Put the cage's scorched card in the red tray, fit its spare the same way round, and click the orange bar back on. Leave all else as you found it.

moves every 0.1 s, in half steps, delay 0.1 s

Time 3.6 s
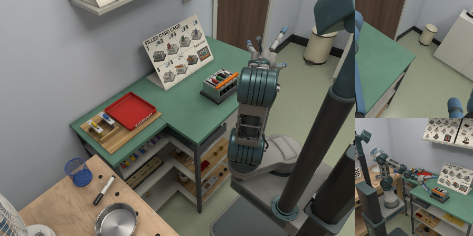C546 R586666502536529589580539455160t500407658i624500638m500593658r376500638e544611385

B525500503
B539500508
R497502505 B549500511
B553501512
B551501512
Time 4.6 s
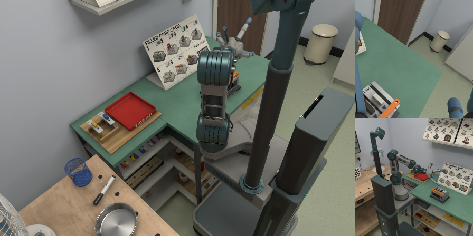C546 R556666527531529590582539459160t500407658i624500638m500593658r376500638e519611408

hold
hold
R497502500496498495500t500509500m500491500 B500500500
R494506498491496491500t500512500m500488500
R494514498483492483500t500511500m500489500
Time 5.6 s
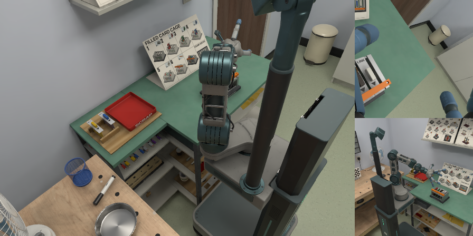C546 R554672526528546584594503467122t500430658i624500638m500572658r376500638e520611408

R499520502463474469500t500511500m500489500
R497518500463472469500t500512500m500489500
R497518500465470470500t500512500m500489500e494500523
R497518500466468471500t500512500m500488500e488500528
R499516502467466474500t500512500m500488500
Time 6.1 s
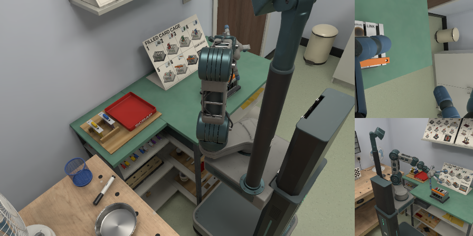C546 R554678526525564573595468496087t500449658i624500638m500555658r376500638e520611413

R499516502467464474500t500512500m500488500
R500516500469462475500t500513500m500487500
R499516502470460476500t500513500m500487500
R500516503470460476500t500513500m500487500
R499516502471458479500m500487500
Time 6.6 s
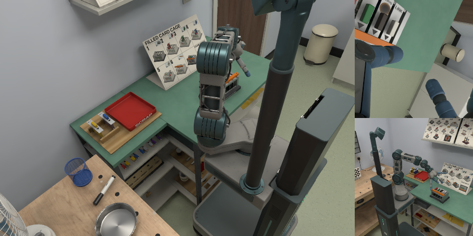C546 R553682526518578559579452539049t500469658i624500638m500537658r376500638e519612420

R499516502472458480500t500506500m500487500
R499518502474456481500t500505499i499500501m500494498r501500501
R499518502473454483500t500512495i495500504m500485493r505500504
R499518502474454484500t500503499i500500501m500494498r500500501
R499518502476454485500t500505497i496500503m500489496r504500503
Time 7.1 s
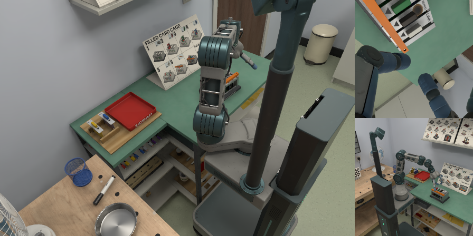C546 R553687526512589544546455577017t500483655i622500640m500519655r378500640e521612430

R499518502478452487500t500494502i502500498m500505503r498500498
R499518502480450486500t500495502i502500498r498500498
R499520502482450487500
R497520500484448488500m500503502
R497520500485448490500
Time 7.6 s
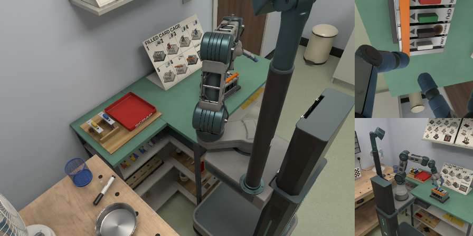C546 R552692526507595531500469595024t500478657i623500638m500522657r377500638e524614439

R497522500484448491500
R497524500484448491500
R497526500480450493500
R499526502475454494500
R498526503472460498500e512524555
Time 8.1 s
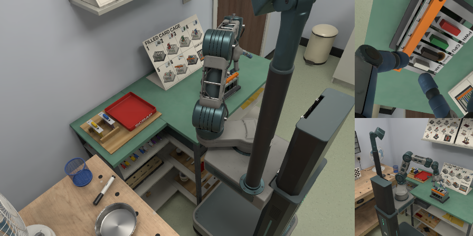C546 R551699525502598517454486588025t500478657i624500638m500522658r376500638e526616447

R495524504474466501500e512526553
R496520499482476502500
R497514500490486500500
R498508499496494499500
hold
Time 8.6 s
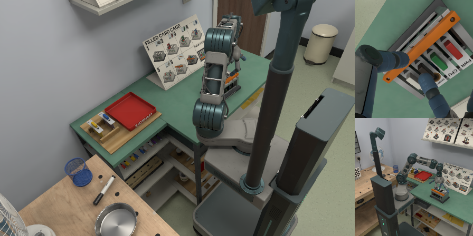C546 R550704525500600501434499575025t500478657i624500638m500522658r376500638e528621458

hold
R500500500500500500500
R500502500
R498510499
R497520498
R496532495
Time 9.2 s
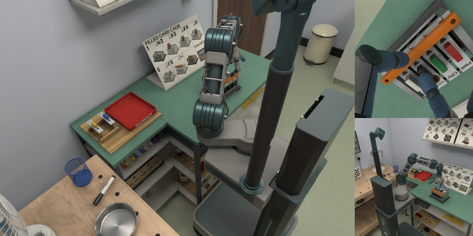C546 R550705525500600500434500575025t500478657i624500638m500522658r376500638e528621459

R496540495
R498538499500498500500
R498530499
R500522500
R500514500
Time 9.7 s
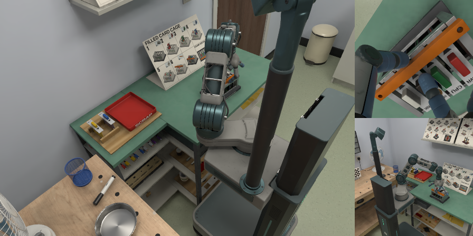C546 R549714524500600500433500574025t500478657i624500638m500522658r376500638e529623460

R500508500
Rt500504501m500494500
Rt500504500m500495500
R500502497t500505500m500494500
R500502497t500506500m500494500
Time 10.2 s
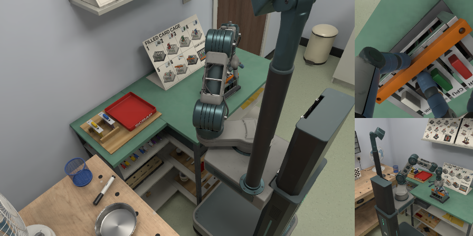C546 R549716525500600501433500574019t500481658i624500638m500519658r376500638e529623461

Rt500505500m500494500
Rt500500499m500494500
Rt500505498m500494497
Rt500512494i496500504m500484491r504500504
Rt500518491i494500505m500477485r506500505
Rt500518490i493500506m500475484r507500506
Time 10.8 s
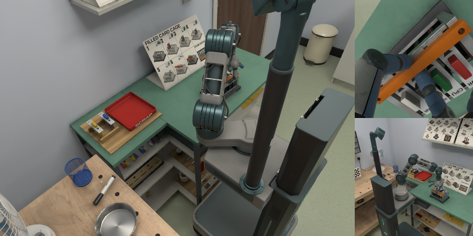C546 R549716524500600501433499574011t500484658i623500639m500515658r377500639e529623460

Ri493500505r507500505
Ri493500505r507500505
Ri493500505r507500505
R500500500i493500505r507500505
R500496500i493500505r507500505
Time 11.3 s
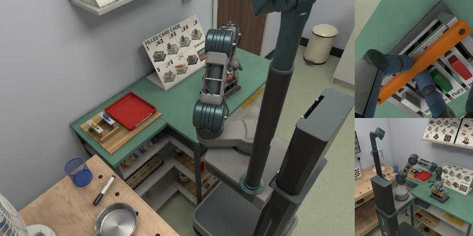C546 R549716524500600500433500574010t500485657i613500647m500514658r387500647e529623460

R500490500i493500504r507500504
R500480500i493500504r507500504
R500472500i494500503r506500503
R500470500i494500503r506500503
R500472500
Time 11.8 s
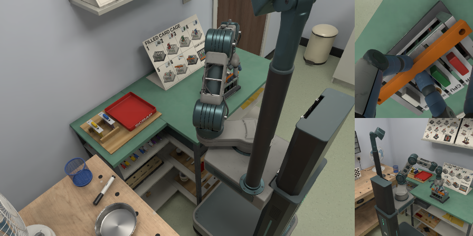C546 R549712524500600500433500574010t500485657i603500653m500514658r397500653e528622460

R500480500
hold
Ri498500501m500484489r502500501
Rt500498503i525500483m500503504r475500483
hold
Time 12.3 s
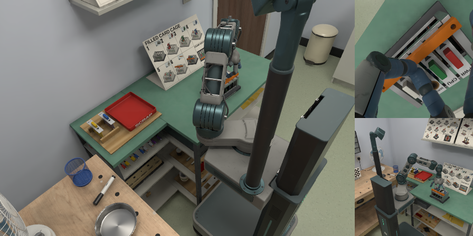C546 R549708524500600500433500574000t500492654i598500655m500506653r402500655e528621459

Rt500499503i521500485m500501503r479500485
Rt500492501m500510501
R500502500t500488500m500513500
R500504500t500489500m500512500
hold
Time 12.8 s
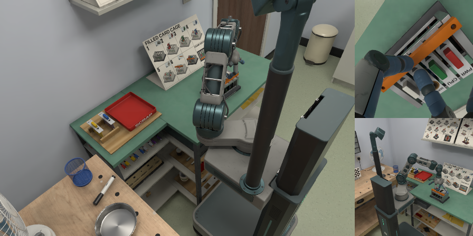C546 R549708524500600500433500574012t500484657i623500639m500515657r377500639e528621459

R500502500
R502510501500502500500
R502520501
R502524501
R500524500
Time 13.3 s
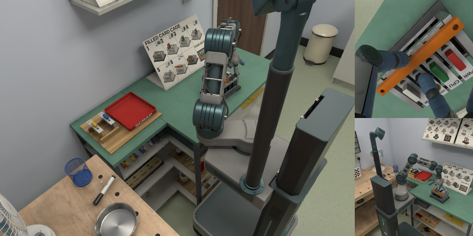C546 R549711524500600500434500575025t500478657i624500638m500522657r376500638e528622460

R498520499
R500516500
hold
Rt500505500m500496500
R500500500
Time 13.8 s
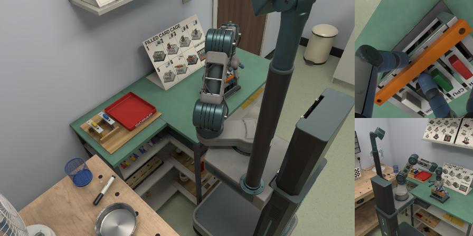C546 R549716524500600500434500575025t500478657i624500638m500522657r376500638e529623461

R498500499t500505500m500496500
Rt500505500m500495500
Rt500505500
Rt500501500m500495500
Rt500506496i499500501m500491495r501500501
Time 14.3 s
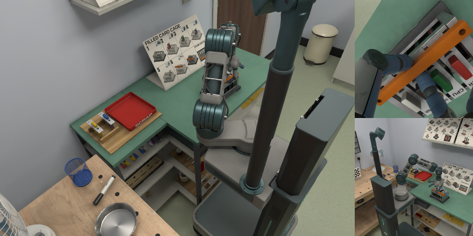C546 R549716524500600500434500575013t500485658i624500638m500517658r376500638e529623461

Rt500512493i494500505m500482490r506500505
Rt500517489i493500506m500476484r507500506
Rt500516491i493500506r507500506
Rt500516491i493500505r507500505
Ri493500505r507500505
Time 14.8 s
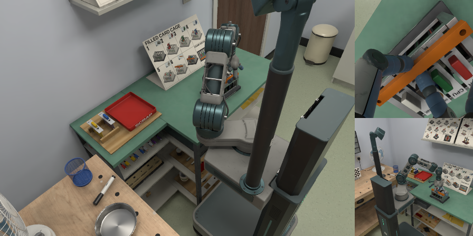C546 R549716524500600500434500575010t500486656i617500644m500515657r383500644e529623461

Ri493500505r507500505
Ri493500505r507500505
R500494500i493500505r507500505
R500488500
R500482500
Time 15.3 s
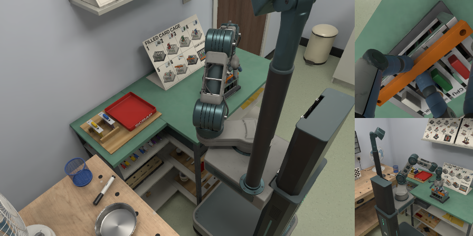C546 R549715524500600500434500575010t500486656i606500652m500515657r394500652e529623461

R500478500i500500499r499500499
R500472500
R500470500i500500499m500476485r499500499
R500480500i495500503r502500501
Ri492500504r504500502
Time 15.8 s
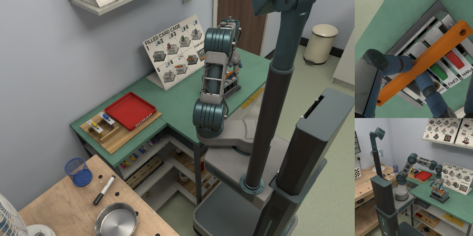C546 R549708524500600500434500575010t500486656i605500652m500515657r394500652e528621459

hold
Ri497500501r504500502
R502498501
R507490507i499500500r504500502
R517478517504500498500
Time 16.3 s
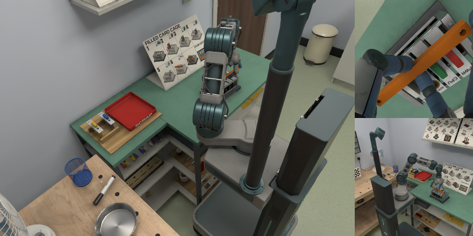C546 R549708524500600500434500575010t500486656i598500655m500515657r399500654e528621459

R539462535516500494500
R556452552527500490500
R572456568535500485500e514502498
R582468578538500485500e521510505
R587484581530500489500
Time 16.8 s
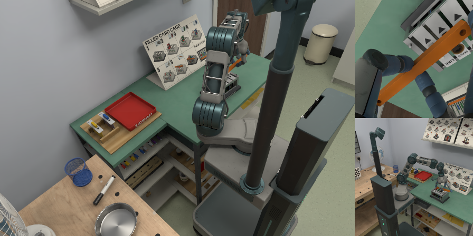C546 R563698538508598520433490574010t500486656i597500656m500515657r401500656e530621459

R589500585517500493500
R588522587509500494500
R585542585
R576562576493500503500
R569582569483500507500
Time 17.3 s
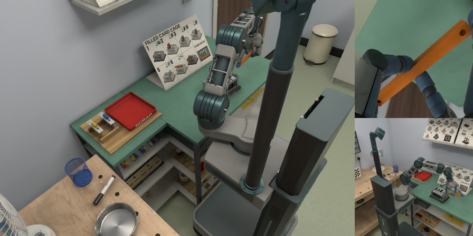C546 R586702560513594530433486573010t500486656i597500656m500515657r401500656e541628475

R556602557472500512500
R542610542465500515500e574588616
R528608527468500514500e562584593
R516598516476500510500e545568568
R505570506487500505500e524548539
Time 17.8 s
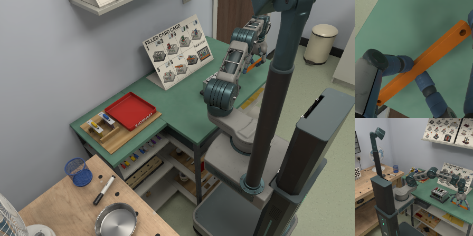C546 R597729571502600503434499575010t500486656i597500656m500515657r401500656e560648505

R499546502
R498528499
R500520500
R502510501
Rt500511495m500481489r501500500
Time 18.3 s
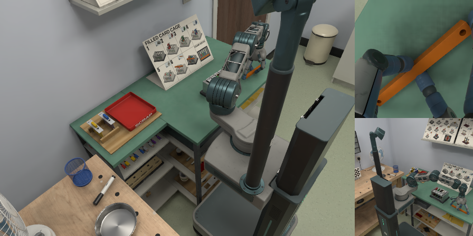C546 R597739571500600500434500575010t500486656i597500656m500515656r401500656e563656511

Rt500504498m500494497
Rt500499500m500501500r499500500
Rt500497500m500503500r499500500
Rt500495500m500505500
R498500499t500482500i512500494m500518500r488500493
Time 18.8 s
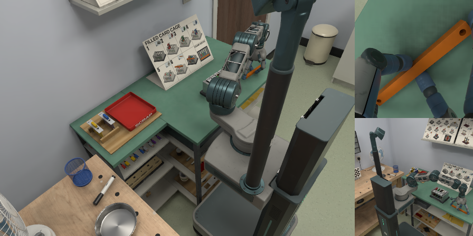C546 R598739572500600500434500575014t500484657i597500656m500517657r401500656e564656510

Rt500479500i515500492m500521500r482500488
Rt500481500i519500489m500520500r482500488
Rt500494500i514500491m500514500r486500490
R500498500t500502501i512500490m500501501r491500493
R500488500t500505501r494500495
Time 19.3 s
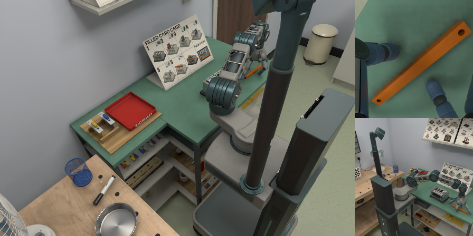C546 R597739571500600500434500575059t500462657i617500644m500540657r380500642e563656510

R500474500i505500495m500494501
R498450499504500498500
R495430497511500495500m500497500
R485408487521500491500
R472394478530500485500
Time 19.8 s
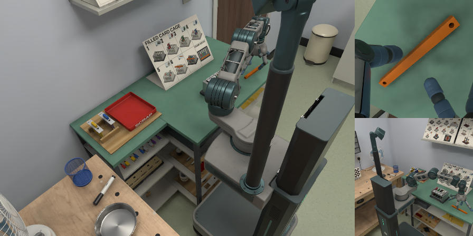C546 R597727571503600505434498575049t500466658i624500639m500534658r376500639e561650507

R454394465535500485500
R439404454533500489500
R426426445523500495500e429442386
R414446439512498501500
R406468436497498508500
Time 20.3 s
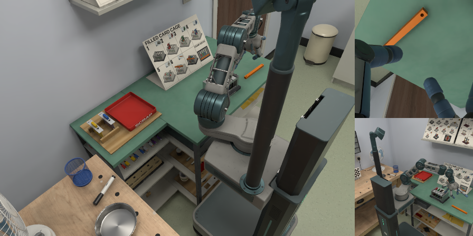C546 R582703560512594532433484572049t500466658i624500638m500534658r376500639e543631479

R404484435485500511500
R403500433471500514500
R401510435464500513500
R408518442462498512500
R419522448465498507500
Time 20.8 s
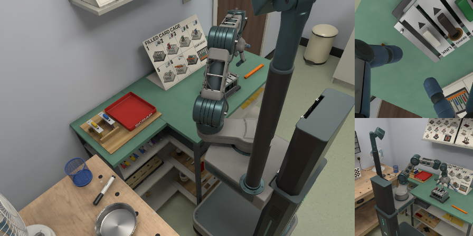C546 R556701543502599514434491574049t500466658i624500638m500534658r376500638e532624466

R442520461476500503500
R461516475487500501500
R484508488
R495502497
hold
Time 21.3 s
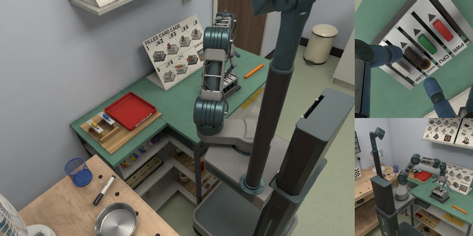C546 R545705535500600500434500575049t500466658i624500638m500534658r376500638e527624466

R500500500499500502500
hold
R502500501
R500502503
R500514503
R502528504e502512504
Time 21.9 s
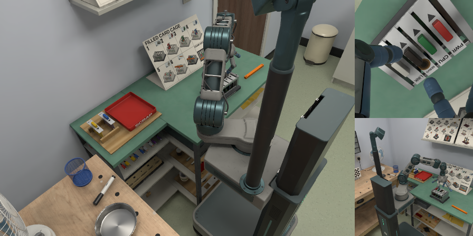C546 R545705535500600500434500575049t500466658i624500638m500534658r376500638e527624467

R502538501e504520505
R500540500e503516507
R500534500
R502524501
R500512500
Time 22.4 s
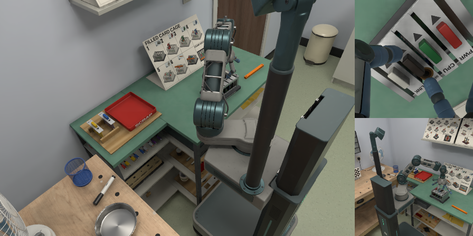C546 R545714535500600500434500575049t500466658i624500638m500534658r376500638e528627469

Rt500506500m500495500
R498500499
Rt500506500m500495500
Rt500506500m500495500
Rt500506500m500495500
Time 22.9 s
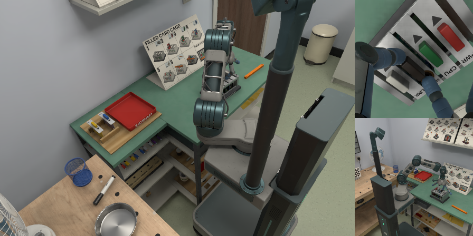C546 R545715535500600500434500575038t500472658i624500638m500530658r376500638e528627469

Rt500500499m500495500
Rt500502499m500499500
Rt500511495i499500501m500486494r501500501
Rt500521491i496500504m500474486r504500504
Rt500526486i493500506m500466479r507500506
Ri493500506r507500506
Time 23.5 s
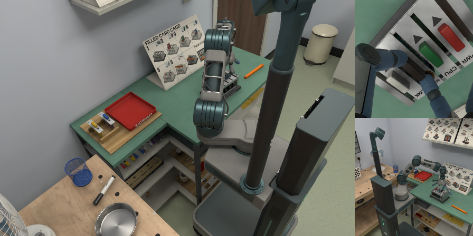C546 R545715535500600500434500575030t500476657i623500639m500525657r377500640e528627469

Rt500524487i493500505r507500506
Ri493500505r507500505
Ri493500505r506500504
R497492500i493500505r505500503
R497484500i493500505m500466479r507500504
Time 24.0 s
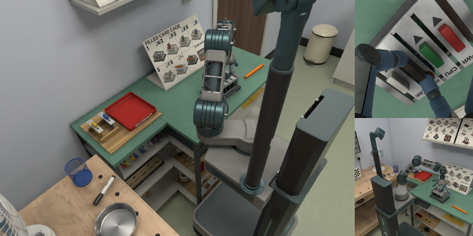C546 R545715535500600500434500575029t500476657i612500648m500525657r388500648e528627469

R499472502i494500504r507500504
R500458500i497500502r507500504
R500436500501500498500i500500499r507500504
R500428500
R501424498500500500500i499500500r504500502
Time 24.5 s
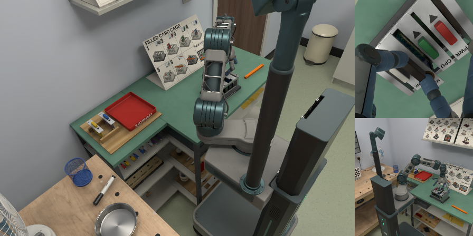C546 R545707535500600500434500575029t500477657i605500653m500525657r398500654e527625467

R501428496503500502500i494500503
R500444493506500502500t500523488i493500504
R503460492507500500500
R501478496504500501500
hold
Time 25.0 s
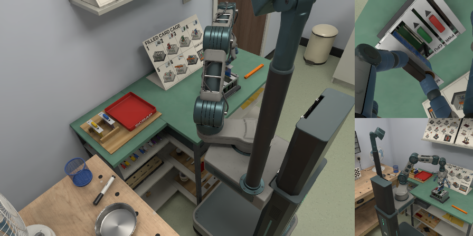C546 R545691534500600504434497575029t500477657i599500655m500525657r402500656e527620462

hold
hold
R486496495503498500500
R468490490507494497500
R441484483515486496500
